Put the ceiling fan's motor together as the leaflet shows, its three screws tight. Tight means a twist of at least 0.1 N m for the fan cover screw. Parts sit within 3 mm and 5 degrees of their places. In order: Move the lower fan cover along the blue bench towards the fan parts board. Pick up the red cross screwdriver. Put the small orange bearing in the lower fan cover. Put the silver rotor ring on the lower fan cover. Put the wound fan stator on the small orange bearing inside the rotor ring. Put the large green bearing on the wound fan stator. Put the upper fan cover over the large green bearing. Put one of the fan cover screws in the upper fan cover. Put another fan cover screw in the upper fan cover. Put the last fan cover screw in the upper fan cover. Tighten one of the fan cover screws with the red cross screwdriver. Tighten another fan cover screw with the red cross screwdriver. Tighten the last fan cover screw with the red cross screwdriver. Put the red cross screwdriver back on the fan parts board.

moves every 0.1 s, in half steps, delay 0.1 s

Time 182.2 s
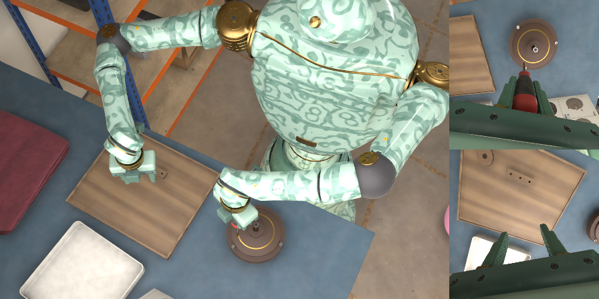C564 R432840393501600499600499507058e419782465 L494833360500600498578499437029e562754359

L490514480500430500500e493522500
L495520486500462500500e494522499
L498516494500484500500e500518497
hold
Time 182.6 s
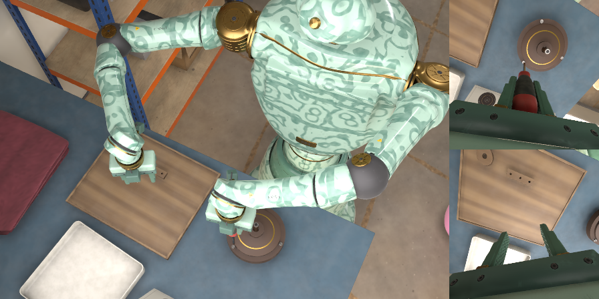C564 R432840393501600499600499507058e419782465 L492836356501600498597499476029e561759359

hold
hold
hold
L500500500
L500508500
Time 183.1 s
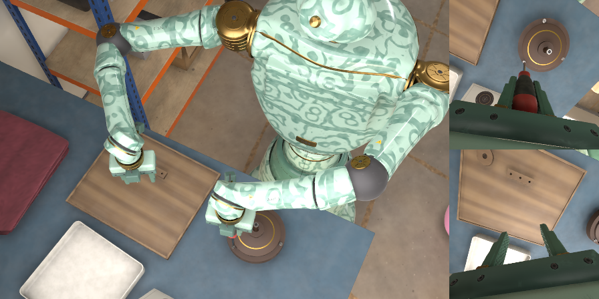C564 R432840393501600499600499507058e420782465 L491837356501600498597499477029e561759359

L501518502500508500500
L501514502500548500500
L501506502501592502500
L501500502500614500500
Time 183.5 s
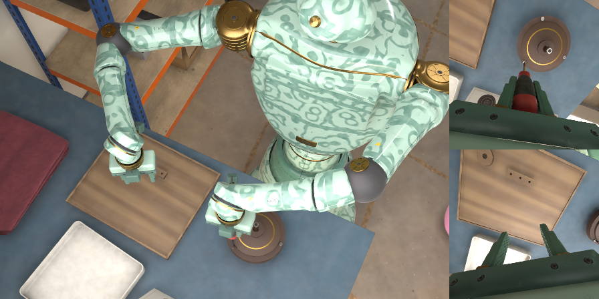C564 R432840393501600499600499507058e419782465 L491839356500600498584499446029e562764357

L501500502500620500500
L501500502500620500500e508528491
L501500502500620500500e507526492
L501500502500620500500e504530495
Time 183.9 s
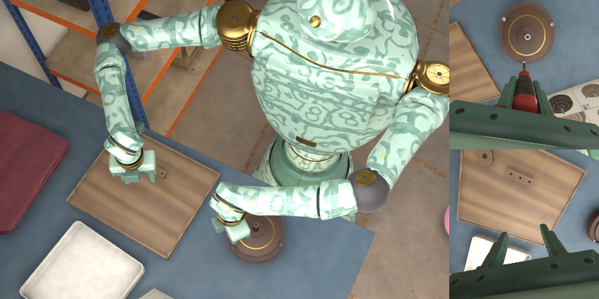C564 R432840393501600499600499507058e419782465 L492839356499600499523499403029e564770355

L500500500500618500500e505532496
L501500502500620500500e503530498
L501502502500620500500
L501500502500620500500
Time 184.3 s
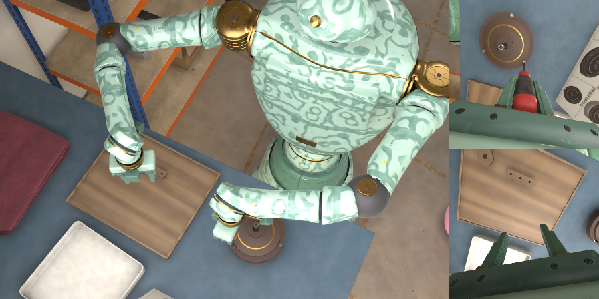C564 R432840393501600499600499507058e419782465 L492839357498600500440499420029e565777354

L501500502500618500500
L501502502500620500500
L501502502500620500500
L501502502500620500500
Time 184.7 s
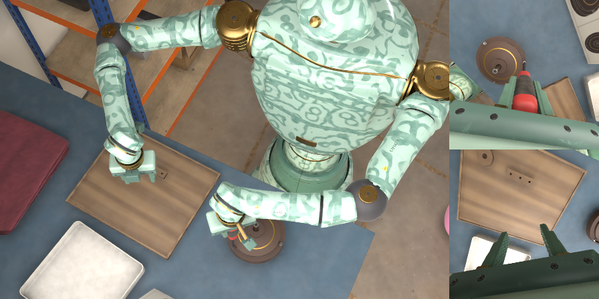C564 R432840393501600499600499507058e419782465 L493839356499600501400499494029e565783355

L501502502500620500500
L501500502500620500500
L501500502502620499500
L500500500502620499500
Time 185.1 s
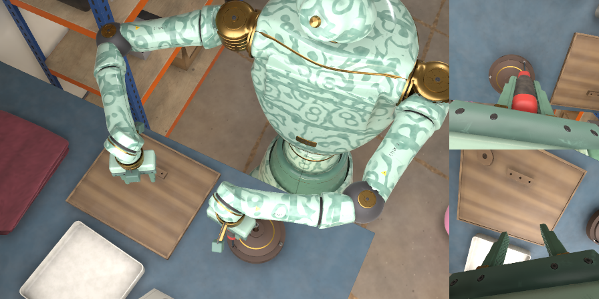C564 R432840393501600499600499507058e419782465 L493840356500600501431500572029e564788356

L500498500500610500500
L501490502
L501484502500498500500
L501486502500438500500
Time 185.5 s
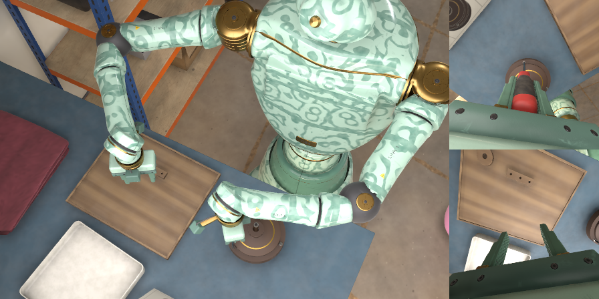C564 R432840393501600499600499507058e419782465 L493838355501600501479500598029e564790357

L501492502500400500500
L500496500500384500500
L500498500500380500500e501468492
L500500500500380500500e502468493
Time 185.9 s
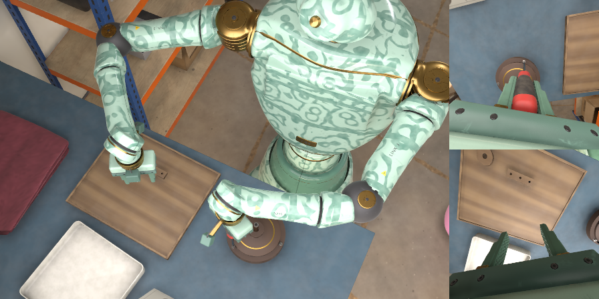C564 R432840393501600499600499507058e419782465 L493837356501600501422500563029e564784355

L501498502500380500500e504470495
L501498502500380500500e502472496
L501498502500380500500e502472496
L500498500500380500500e500472497
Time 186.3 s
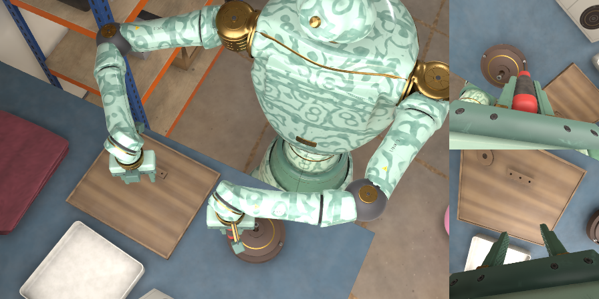C564 R432840393501600499600499507058e419782465 L493838356499600501402500480029e565778354

L500498500500380500500e500470500
L501498502500378500500e498470501
L501498502500380500500e498468504
L500498500501380502500
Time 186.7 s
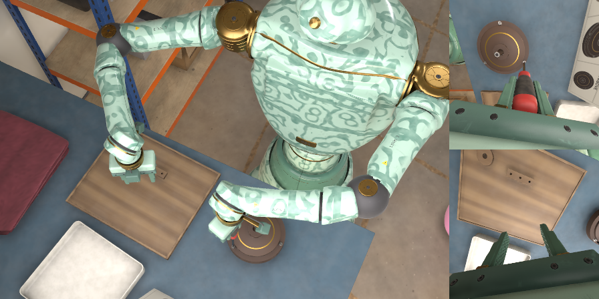C564 R432840393501600499600499507058e419782465 L492838357499600500453499412029e564772355

L500498500501380502500
L501498502500380500500
L500496500500380500500
L500498500500378500500
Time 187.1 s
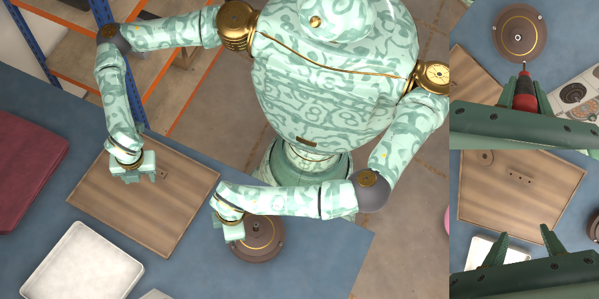C564 R432840393501600499600499507058e419782465 L492837356499600498547499412029e563766356

L501498502500380500500e488464514
L503498500500380500500
L502498499500380500500e495480509
L500498500500380500500e497500502
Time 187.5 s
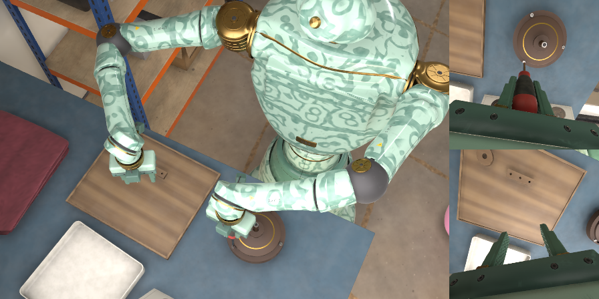C564 R432840393501600499600499507058e419782465 L492837356500600498595499470029e561760359

L500498500500388500500
L500498500498428501500
hold
L502498503500496500500
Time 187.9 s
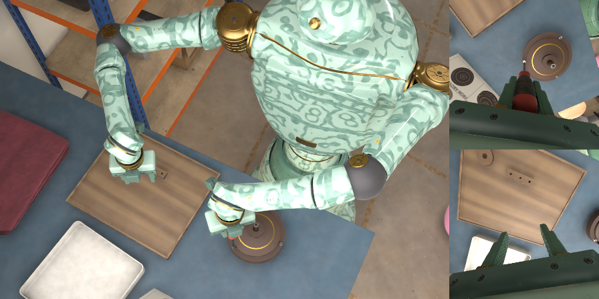C564 R432840393501600499600499507058e419783465 L492838355501600498594499533029e560759359

L501498502
hold
hold
L501506502
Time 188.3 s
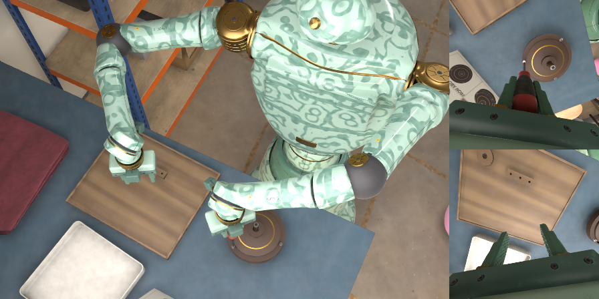C564 R432840393501600499600499507058e419783465 L492837355501600498594499534029e560759359

L501514502500508500500
L501512502500550500500
L500504500500594500500
L501500502500618500500
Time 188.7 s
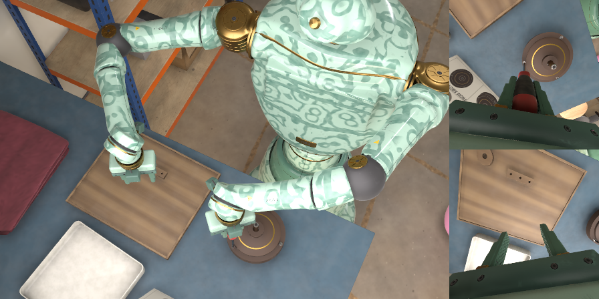C564 R432840393501600499600499507058e419783465 L491840356501600498599499510029e561763358

L500500500503622500500
L500500500502624499500
L500500503500622500500e508530494
L501500502500622500500e508526494
